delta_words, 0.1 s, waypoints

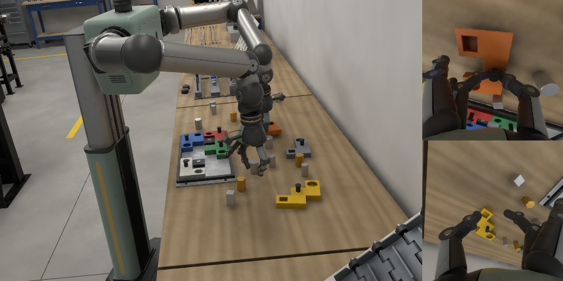R 70 618 1105, 0 100 0, -56 0 83, 40, tips 0 -30 145, 23 102 129, 0 28 146, -23 99 133. L 154 721 1638, -3 99 12, 22 13 -97, 8, tips 0 17 143, 23 -81 144, 0 -9 145, -23 -77 145. Base. Camera 772, -4 42 90, 100 9 0

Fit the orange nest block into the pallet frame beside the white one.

R right 0 tipaway 0t500500500i500499500m500500500r500504496 L up 5 cw 1 close 8t500477489i500501501m500530482r500500500 B500500500
